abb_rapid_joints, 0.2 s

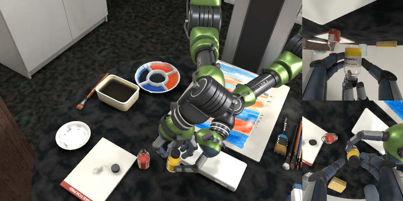R joints -27 37 64 -38 -91 -107, 659 2 146, -1 1 -100, -64 77 1, 37, tips 0 -27 146, 12 26 147, -12 26 147. L joints -23 3 82 -68 -30 -30, 656 5 96, 76 -55 -34, 59 81 0, 31, tips 0 25 144, 12 -24 146, -12 -23 145. Torso joints 623. Camera 1043 170 835, -56 -36 -75, -54 84 0
T_ROB_R: MoveAbsJ [-27.3,37.2,64.5,-38.3,-91.3,-106.6], vmax, fine, tool0;
T_ROB_R: g_MoveTo 36.6;
T_ROB_R: Set_thumb [0.0,-27.3,145.8];
T_ROB_R: Set_index [11.5,26.5,146.6];
T_ROB_R: Set_middle [-11.5,26.3,146.6];
T_ROB_L: MoveAbsJ [-22.7,2.6,82.3,-68.1,-29.8,-29.9], vmax, fine, tool0;
T_ROB_L: g_MoveTo 30.8;
T_ROB_L: Set_thumb [0.0,24.6,144.5];
T_ROB_L: Set_index [11.5,-23.8,145.8];
T_ROB_L: Set_middle [-11.5,-22.7,145.3];
Set_torso [623.3];

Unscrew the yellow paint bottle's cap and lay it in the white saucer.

T_ROB_R: MoveAbsJ [-27.3,44.2,52.1,-39.6,-105.3,-81.1], vmax, fine, tool0;
T_ROB_R: g_MoveTo 36.9;
T_ROB_R: Set_thumb [0.0,-27.2,145.9];
T_ROB_R: Set_index [11.5,27.0,146.6];
T_ROB_R: Set_middle [-11.5,26.1,146.6];
T_ROB_L: MoveAbsJ [-22.7,2.5,82.4,-68.1,-29.8,-30.0], vmax, fine, tool0;
T_ROB_L: g_MoveTo 16.3;
T_ROB_L: Set_thumb [0.0,-8.9,128.8];
T_ROB_L: Set_index [11.5,7.0,131.9];
T_ROB_L: Set_middle [-11.5,6.2,132.1];
